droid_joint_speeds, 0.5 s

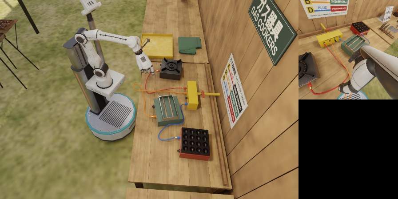R joints -18 -17 114 -30 68 44, 498 147 1082, -4 37 -93, 81 -54 -25, 68, tips 21 5 177, 21 127 178, 9 62 105, -14 57 93, -31 55 85. Torso joints 423. Base. Camera 1083 -893 2212, -30 52 -80, 88 47 -2

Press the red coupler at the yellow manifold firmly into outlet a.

[-0.18, 0.38, -0.16, -0.34, -0.14, 0.69, 0.59, 0.001, 0.020, 0.000, 0.001, -0.016, 0.000, 0.000, 0.000, 0.000, 0.000, -0.001, 0.002, 0.001, 0.000, 0.000, 0.000, 0.000, 0.000, 0.000]
